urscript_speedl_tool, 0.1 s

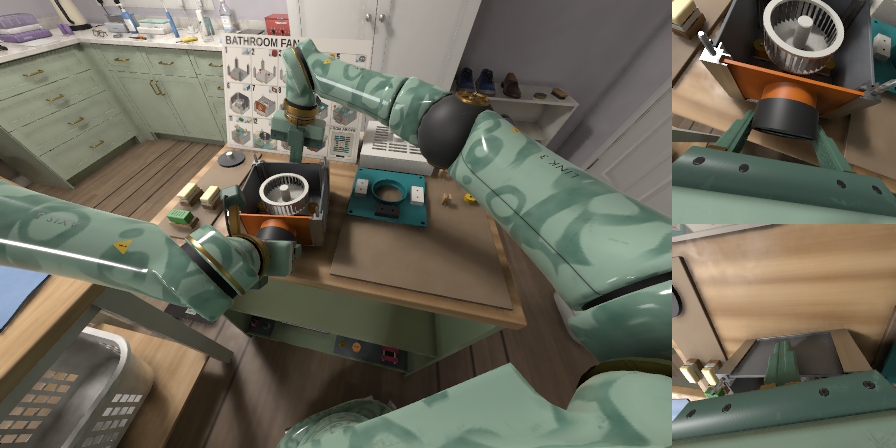R -101 336 464, -21 98 -6, 98 21 -6, 0. L -117 358 237, 3 77 64, 100 1 -6, 77. Base. Head -17 50. Camera 1262, 0 77 64, 100 0 0

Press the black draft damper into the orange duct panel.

speedl(in_tool([0.000, 0.000, 0.000, 0.00, 0.00, 0.00]), a=5) # right
rq_move(255) # right
speedl(in_tool([0.017, 0.002, 0.009, 0.00, 0.00, 0.00]), a=5) # left
rq_move(98) # left
set_base([0.000, 0.000, 0.00])
set_head([0.00, 0.00])
